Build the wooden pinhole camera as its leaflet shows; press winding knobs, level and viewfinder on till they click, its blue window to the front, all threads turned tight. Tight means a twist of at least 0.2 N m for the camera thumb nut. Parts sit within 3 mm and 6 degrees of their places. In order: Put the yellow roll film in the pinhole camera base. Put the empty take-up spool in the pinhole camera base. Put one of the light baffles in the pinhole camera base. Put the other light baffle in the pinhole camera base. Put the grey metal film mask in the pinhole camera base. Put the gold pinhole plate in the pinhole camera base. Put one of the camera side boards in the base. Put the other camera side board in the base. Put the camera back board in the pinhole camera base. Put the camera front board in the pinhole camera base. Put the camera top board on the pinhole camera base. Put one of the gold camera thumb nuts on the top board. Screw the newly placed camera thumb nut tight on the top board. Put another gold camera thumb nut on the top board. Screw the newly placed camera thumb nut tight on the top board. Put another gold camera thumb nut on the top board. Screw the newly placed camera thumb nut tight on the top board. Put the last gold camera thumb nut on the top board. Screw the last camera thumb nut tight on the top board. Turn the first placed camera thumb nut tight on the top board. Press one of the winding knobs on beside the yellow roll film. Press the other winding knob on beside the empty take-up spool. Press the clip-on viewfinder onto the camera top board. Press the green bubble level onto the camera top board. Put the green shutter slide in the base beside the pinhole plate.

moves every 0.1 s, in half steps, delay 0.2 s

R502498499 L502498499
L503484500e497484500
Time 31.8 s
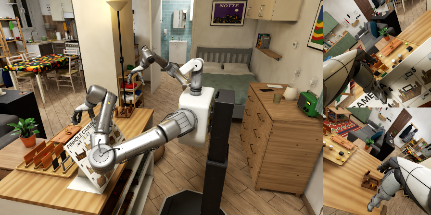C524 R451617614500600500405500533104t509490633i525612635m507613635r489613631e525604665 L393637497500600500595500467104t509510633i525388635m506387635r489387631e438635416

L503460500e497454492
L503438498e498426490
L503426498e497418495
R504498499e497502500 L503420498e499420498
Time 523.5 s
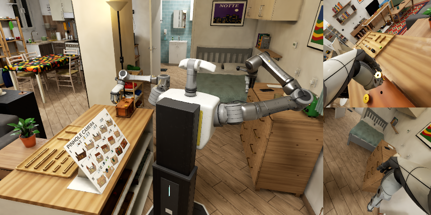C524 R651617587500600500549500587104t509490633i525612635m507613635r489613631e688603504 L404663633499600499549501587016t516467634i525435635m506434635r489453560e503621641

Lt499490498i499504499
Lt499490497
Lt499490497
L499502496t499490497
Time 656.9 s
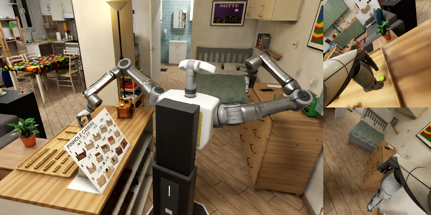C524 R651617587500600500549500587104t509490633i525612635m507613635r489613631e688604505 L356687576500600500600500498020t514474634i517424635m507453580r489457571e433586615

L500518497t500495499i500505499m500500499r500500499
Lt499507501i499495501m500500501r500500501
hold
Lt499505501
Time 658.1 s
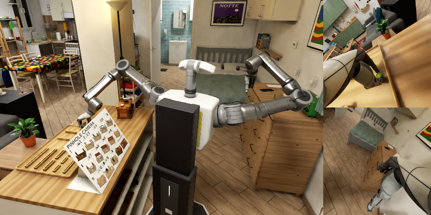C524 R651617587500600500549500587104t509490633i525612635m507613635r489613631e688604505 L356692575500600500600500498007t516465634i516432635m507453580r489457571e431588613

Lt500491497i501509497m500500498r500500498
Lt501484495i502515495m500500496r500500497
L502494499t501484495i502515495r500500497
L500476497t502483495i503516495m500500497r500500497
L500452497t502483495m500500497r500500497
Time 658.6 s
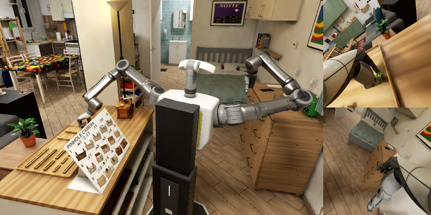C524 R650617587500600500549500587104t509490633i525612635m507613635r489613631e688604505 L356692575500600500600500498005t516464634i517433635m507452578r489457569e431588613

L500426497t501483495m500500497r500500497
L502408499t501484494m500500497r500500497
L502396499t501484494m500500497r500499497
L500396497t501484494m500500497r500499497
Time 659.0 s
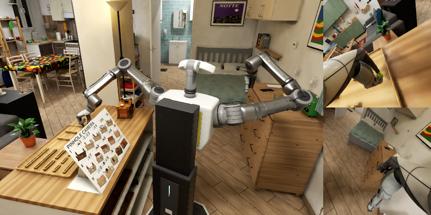C524 R650617587500600500549500587104t509490633i525612635m507613635r489613631e688604505 L356683575500600500600500498005t516464634i517433635m507452574r489457566e435586616

L499408496502500499500t501484495m500500497
L499426496t501484495m500500497r500499498
L499456498t502484495m500499498
L500482497t502484495r500498499
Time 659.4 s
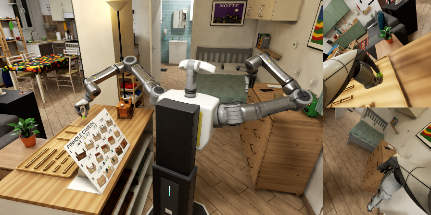C524 R651617587500600500549500587104t509490633i525612635m507613635r489613631e688604505 L357663575500600500600500498005t516464634i517433635m507452570r489456562e442582620

Lt502484495
Lt502484495
L503500500t502484495
L517498520t502484495
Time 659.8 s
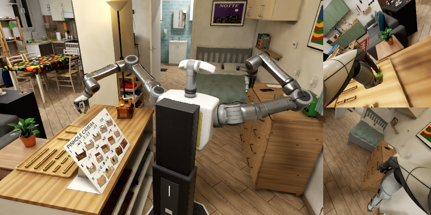C524 R650617587500600500549500587104t509490633i525612635m507613635r489613631e688604505 L356658575500600500600500498005t516464634i517433635m507451568r489454560e444581620

L532498546t502484495e550492526
L548498569t502484495e575492538
L557496582t502484495e589500543
L562496589e596506543
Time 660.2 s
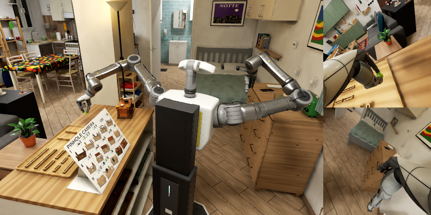C524 R650617587500600500549500587104t509490633i525612635m507613635r489613631e688604505 L361658582500600500600500498005t516464634i517433635m507451568r489453560e448580623

L562498589e598510539
L561500587e604514537
L561498587500498500500e603524533
L561498587e603530528
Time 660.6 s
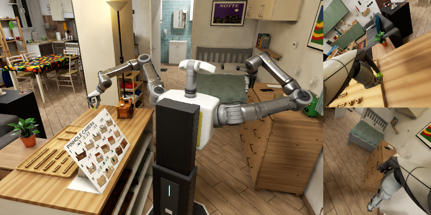C524 R651617587500600500549500587104t509490633i525612635m507613635r489613631e688604505 L373658600500600500600500498005t516464634i517433635m507451568r489453560e467581631

L562498589e602538524
L562498589499500498500e599542519
L562498589e597542513
L559498588
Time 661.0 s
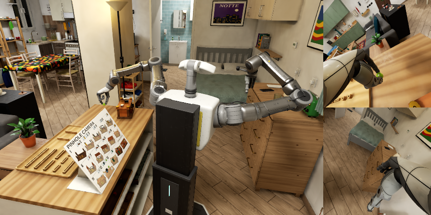C524 R651617587500600500549500587104t509490633i525612635m507613635r489613631e688604505 L386658618500600500600500499005t516464634i517433635m507451568r489453560e487586637

L560500590
L560498590
L561500587e568546496
L560500585502498499500e564546494
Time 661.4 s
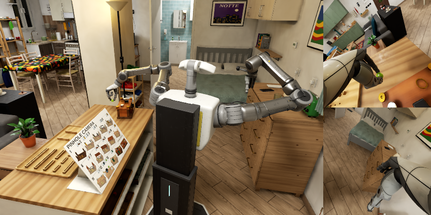C524 R651617587500600500549500587104t509490633i525612635m507613635r489613631e688604504 L398658637500600500600500499005t516464634i517434635m507451568r489453560e505595639

L556504580e556542493
L540520560500500500500e538542495
L524536534e520536498
L508536514
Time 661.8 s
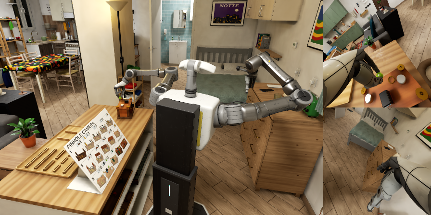C524 R651617587500600500549500587104t509490633i525612635m507613635r489613631e688604504 L410659655500600500600500500005t516464634i517434635m507451568r489453560e518605638

L501524502
L498510497
hold
hold
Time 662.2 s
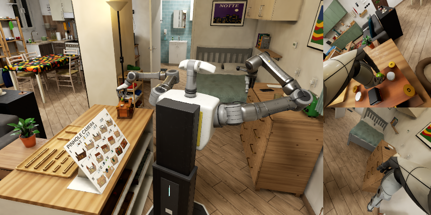C524 R651617587500600500549500587104t509490633i525612635m507613635r489613631e688604504 L412665658500600499600500500005t516464634i517434635m507451568r489453560e521610638

hold
L499500498
L499502498
L499506498
L499508498
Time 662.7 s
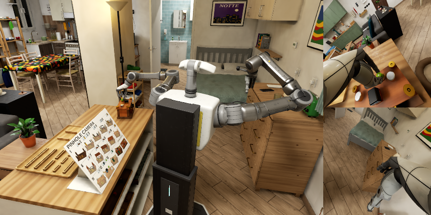C524 R651617587500600500549500587104t509490633i525612635m507613635r489613631e688604504 L412665658500600499600500500005t516464634i517434635m507451568r489453560e520610638

L499508498
L499508498
L499508498
L499508498
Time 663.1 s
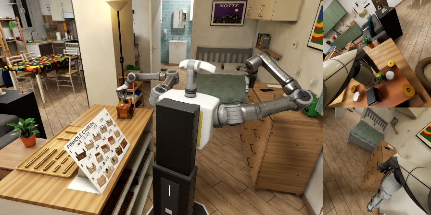C524 R651617587500600500549500587104t509490633i525612635m507613635r489613631e688604504 L412667658500600499600500500005t516464634i517434635m507451568r489453560e520611638

L499510498
hold
hold
hold
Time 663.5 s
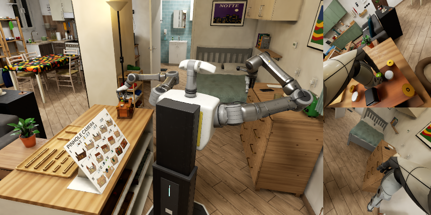C524 R651617587500600500549500587104t509490633i525612635m507613635r489613631e688604504 L412668658500600500600500500005t516464634i518434635m507451568r489453560e520613638

L499506498t504480493i502519493
L499508498t506470487i505529487
L498512497t506468486i506530486
L498516497t505468486i506531486
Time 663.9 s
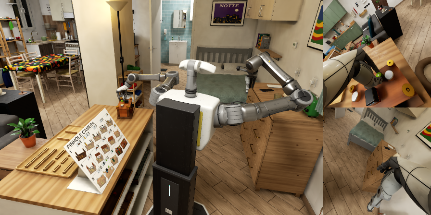C524 R651617587500600500549500587104t509490633i525612635m507613635r489613631e688604504 L412669658500600500600500500005t516464634i517434635m507451568r489453560e520613638

L498518497t505468486
L499520498
L499520498
Lt504468486i506531485
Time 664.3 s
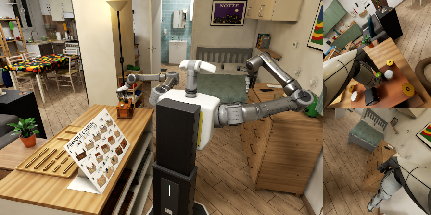C524 R651617587500600500549500587104t509490633i525612635m507613635r489613631e688604504 L412669658499600500600501500004t516463634i517434635m507451568r489453560e520613638

Lt504468486
Lt504468486
L496514498t504468486
L496508498t504468486
L496504498t504468486
L498500497t504468486
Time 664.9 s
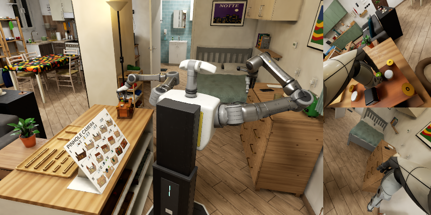C524 R651617587500600500549500587104t509490633i525612635m507613635r489613631e688604504 L412669658499600500600501500004t516463634i517434635m507451568r489453560e520614638

L498500497t504468486i506531486
Lt504468486
Lt504468486
Lt504468486
Lt502475490i504524490
Lt501491498i502508498
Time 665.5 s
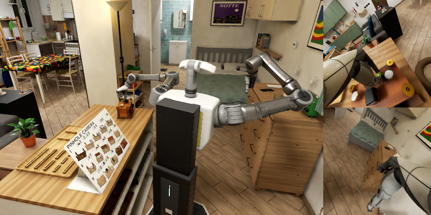C524 R651617587500600500549500587104t509490633i525612635m507613635r489613631e688604504 L412669658500600500600500500005t516463634i517434635m507451568r489453560e520613638

Lt500501500i500499500
hold
Li500499500
L499500498t500500499
Lt500502500i500497500
Lt499506500i499495500m500501503r500501503
Lt499506500m500502505r500501506
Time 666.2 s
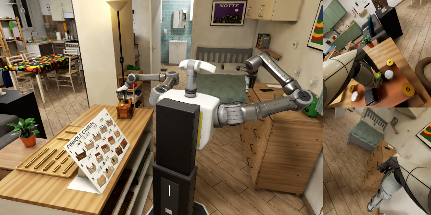C524 R651617587500600500549500587104t509490633i525612635m507613635r489613631e688604504 L412669658500600500600500500008t516466634i517432635m507451568r489453560e520613638

Lt500504500i500498500m499501508r500501506
Lt500501500r500501506
Li500501500m500500505r500502505
L499494498m500501503
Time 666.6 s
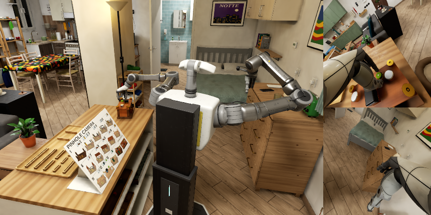C524 R651617587500600500549500587104t509490633i525612635m507613635r489613631e688604504 L412669658500600500600500500016t515472634i516427635m507453575r489455567e520613638

L499468498m500500502
L498438494m500499502r500500501e500464497
L493418483m500499502e495446496
L484416467500500497500e488440496
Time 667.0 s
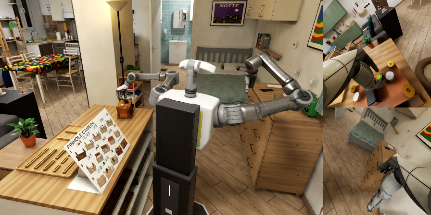C524 R651617587500600500549500587104t509490633i525612635m507613635r489613631e688604504 L412665658500600499600500500015t515472634i516427635m507454578r489457571e520612638

L469440439500502497500e473436497
L455470412499504496500
L447492396499504496500
L444498392499504496500
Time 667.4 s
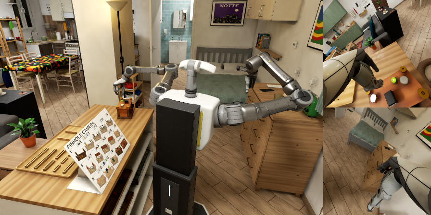C524 R651617587500600500549500587104t509490633i525612635m507613635r489613631e688604504 L408651649501600500600499499015t515472634i516427635m507453580r489456571e517599637

L446500394499504496500e429440493
L447500393499504496500e420436487
L449498392e413438480
L448498390500502497500
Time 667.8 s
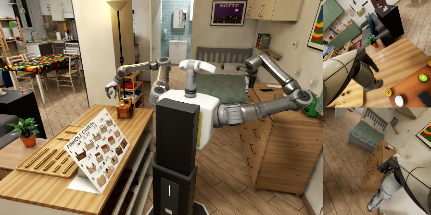C524 R651617587500600500549500587104t509490633i525612635m507613635r489613631e688604504 L397651628505600499600495496015t515472634i516427635m507453580r489456571e504586636

L452498389499504496500
L454498388498504497500
L458498388498504497500
L461500388499504496500
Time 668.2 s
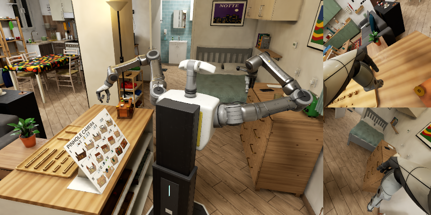C524 R651617587500600500549500587104t509490633i525612635m507613635r489613631e688604504 L387651606508600499599492493015t515472634i516427635m507453580r489456571e484573631

L464500386
L469498385500504497500e411476450
L474498382499504496500e413482449
L476500382499504496500
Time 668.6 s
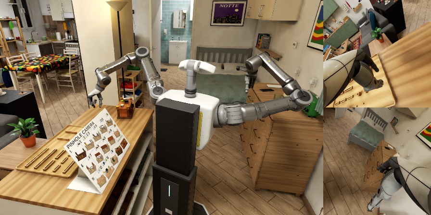C524 R651617587500600500549500587104t509490633i525612635m507613635r489613631e688604504 L379651583510599498599490491015t515472634i516427635m507453580r489456571e464566623

L481500382499504496500
L484500382500504497500
L488498382500504497500
L490498380499502496500
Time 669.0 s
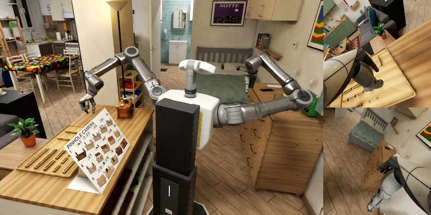C524 R651617587500600500549500587104t509490633i525612635m507613635r489613631e688604505 L374651560514599498598486487015t515472634i516427635m507453580r489456571e445565612

L491500379499502496500
L494500380499504496500
L495500381500504497500
L495500381500504497500
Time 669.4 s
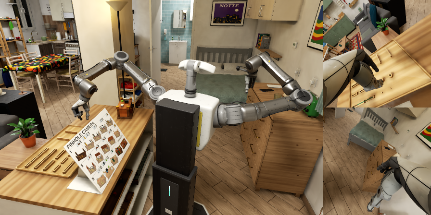C524 R651617587500600500549500587104t509490633i525612635m507613635r489613631e688604505 L372651536517599497597483485015t515472634i516427635m507453580r489456571e428570600

L495504381499504496500
L497512387
L498534409500502497500
L499556435
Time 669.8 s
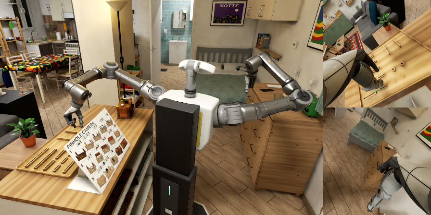C524 R651617587500600500549500587104t509490633i525612635m507613635r489613631e688604505 L371652512520598496596480482015t515472634i516427635m507453580r489456571e411583586

L499566464
L501562484
L500538497
L502514499
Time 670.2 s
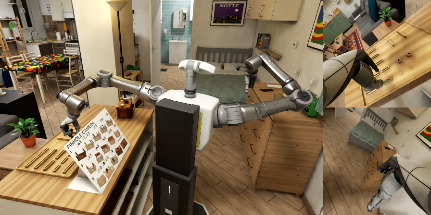C524 R651617587500600500549500587104t509490633i525612635m507613635r489613631e688604505 L371663501521598497596479481015t515472634i516427635m507453580r489456571e403594573

hold
hold
Lt500502500i500498500
Lt499506500i500494500
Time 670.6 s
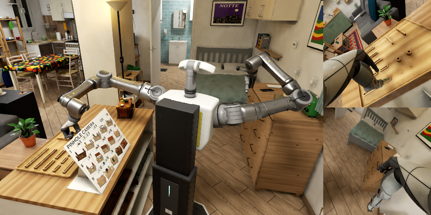C524 R651617587500600500549500587104t509490633i525612635m507613635r489613631e688604505 L371666501520598496596479481015t515472634i516427635m507453580r489456571e403595573

Lt499506500i500493500
hold
hold
L500500497t500501500
L500502497
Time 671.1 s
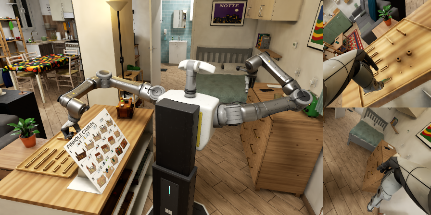C524 R651617587500600500549500587104t509490633i525612635m507613635r489613631e688604505 L371666501520598496596479481025t514477634i516420635m507453580r489456571e403595573

L500514497
L499526498
L499534498
L500532497
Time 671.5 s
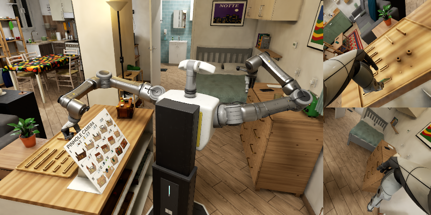C524 R651617587500600500549500587104t509490633i525612635m507613635r489613631e688604505 L371668501520598496596479481026t514478634i516420635m507453580r489456571e403596573

L500520497
hold
hold
hold
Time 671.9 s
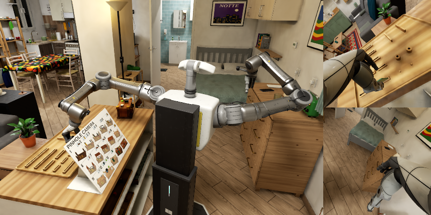C524 R650617587500600500549500587104t509490633i525612635m507613635r489613631e688604505 L371673501520598496596479481026t514478634i516420635m507453580r489456571e402597572

Lt501497500i500503500
Lt501495500i500505500
Li500505500
Lt501496500i500505500
L500500497i500505500
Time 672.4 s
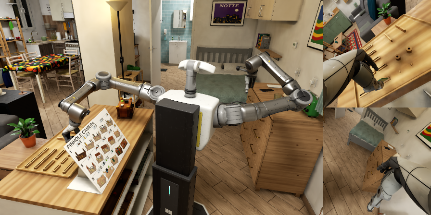C524 R651617587500600500549500587104t509490633i525612635m507613635r489613631e688604505 L371673501520598496596479481020t514475634i516423635m507453580r489456571e402597572

Lt501497500i500505500
Lt501497500i500505500
Lt501497500i500505500
Lt500497500i500505500
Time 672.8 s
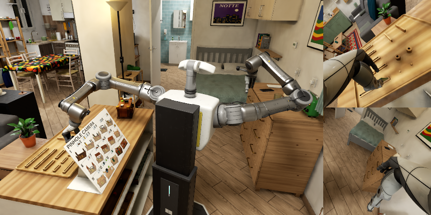C524 R651617587500600500549500587104t509490633i525612635m507613635r489613631e688604505 L371673501520598496596479481014t515471634i517429636m507453580r489456571e402597572

Lt500497500i500506500
Lt500497500i500506500
Lt501497500i501506500
Lt501496501i501506500
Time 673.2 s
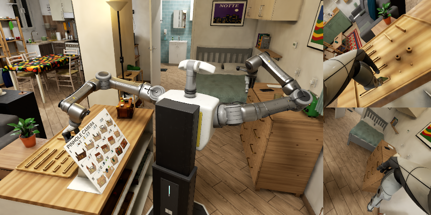C524 R651617587500600500549500587104t509490633i525612635m507613635r489613631e688604505 L371673501520598496596479481007t516468634i517436636m507453580r489456571e402597572

Li501506500
Lt501496500
Lt501494500
L500486497t501494500
